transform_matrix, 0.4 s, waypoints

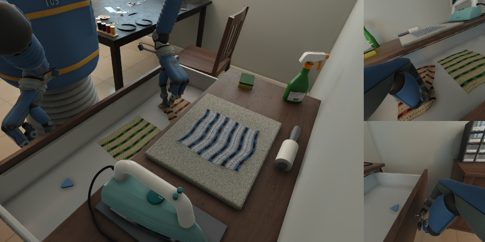R 349 -310 48, 53 -4 -85, -5 -100 1, 15, tips 24 40 199, 30 88 200, 11 72 100, -19 70 89. L 524 229 33, 0 -28 -96, -99 15 -5, 0, tips 27 -64 196, 31 -87 198, 11 -72 101, -19 -69 90. Camera 1048 -559 730, -36 66 -65, 84 54 8
right matrix: 0.845 -0.054 0.531 0.349 -0.039 -0.998 -0.040 -0.310 0.533 0.013 -0.846 0.048; gripper: 0.015; thumb: 0.024 0.040 0.199; index: 0.030 0.088 0.200; middle: 0.011 0.072 0.100; ring: -0.019 0.070 0.089
left matrix: -0.155 -0.988 0.005 0.524 -0.948 0.147 -0.281 0.229 0.276 -0.048 -0.960 0.033; gripper: 0.000; thumb: 0.027 -0.064 0.196; index: 0.031 -0.087 0.198; middle: 0.011 -0.072 0.101; ring: -0.019 -0.069 0.090

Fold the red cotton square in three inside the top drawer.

right matrix: 0.847 -0.041 0.530 0.348 -0.033 -0.999 -0.024 -0.310 0.530 0.003 -0.848 0.049; gripper: 0.000; thumb: 0.031 0.072 0.191; index: 0.036 0.058 0.187; middle: 0.011 0.073 0.101; ring: -0.019 0.070 0.090
left matrix: -0.155 -0.988 0.005 0.525 -0.948 0.148 -0.281 0.228 0.277 -0.048 -0.960 0.034; thumb: 0.027 -0.072 0.193; index: 0.032 -0.080 0.196
